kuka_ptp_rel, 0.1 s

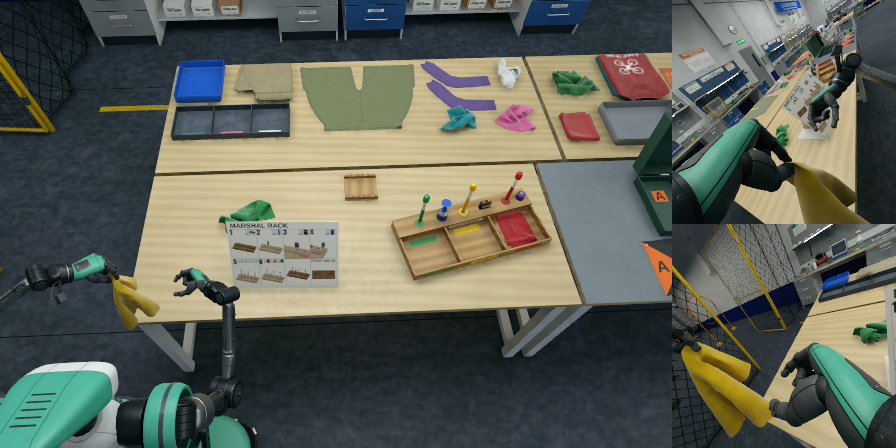R joints 27 13 9 113 68 -87 34, 498 -125 255, -13 88 -45, 99 15 0, 22, tips 15 21 124, 15 73 125, 6 44 75, -10 40 66, -21 39 59. L joints 110 55 -85 109 106 -48 5, 493 47 353, 8 -31 -95, -59 75 -30, 0, tips 16 -37 124, 17 -50 125, 7 -45 63, -10 -43 56, -22 -42 51. Torso joints 259. Base. Camera -204 -635 1725, 53 -3 -84, -5 -100 0

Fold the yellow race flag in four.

R: PTP_REL {A1 -0.32, A2 0.27, A3 0.00, A4 -0.72, A5 1.29, A6 0.69, A7 -0.47}
L: PTP_REL {A1 -1.31, A2 -0.18, A3 1.39, A4 -1.16, A5 3.11, A6 -0.85, A7 -5.42}
